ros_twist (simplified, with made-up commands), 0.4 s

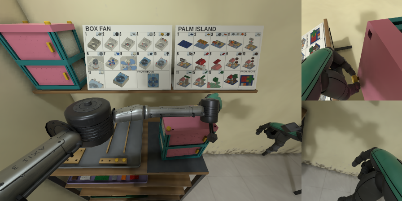R 301 -538 1001, 3 7 -100, 93 -37 0, 49, tips 15 3 125, 15 90 125, 6 43 74, -10 40 66, -21 39 60. L 471 -312 1086, 81 3 -58, -7 100 -5, 5, tips 15 -32 124, 15 -62 125, 7 -44 67, -10 -41 61, -21 -40 55. Base. Head -6 36. Camera 101 -10 1424, 79 -9 -61, -11 -99 0

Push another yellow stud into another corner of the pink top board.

right_twist: {linear: {x: 0.000, y: 0.000, z: 0.000}, angular: {x: 0.00, y: 0.00, z: 0.00}}
right_gripper: {position: 0.048}
right_thumb: {thumb_x: 0.000, thumb_y: 0.000, thumb_z: 0.000}
right_index: {index_x: 0.000, index_y: 0.000, index_z: 0.000}
right_middle: {middle_x: 0.000, middle_y: 0.000, middle_z: 0.000}
right_ring: {ring_x: 0.000, ring_y: 0.000, ring_z: 0.000}
right_little: {little_x: 0.000, little_y: 0.000, little_z: 0.000}
left_twist: {linear: {x: -0.001, y: -0.001, z: -0.001}, angular: {x: 0.00, y: 0.00, z: 0.00}}
left_gripper: {position: 0.000}
left_thumb: {thumb_x: 0.002, thumb_y: 0.003, thumb_z: 0.000}
left_index: {index_x: 0.000, index_y: 0.000, index_z: 0.000}
left_middle: {middle_x: 0.000, middle_y: 0.000, middle_z: 0.000}
left_ring: {ring_x: 0.000, ring_y: 0.000, ring_z: 0.000}
left_little: {little_x: 0.000, little_y: 0.000, little_z: 0.000}
cmd_vel: {linear: {x: 0.000, y: 0.000}, angular: {z: 0.000}}
head: {pan: 0.00, tilt: 0.00}
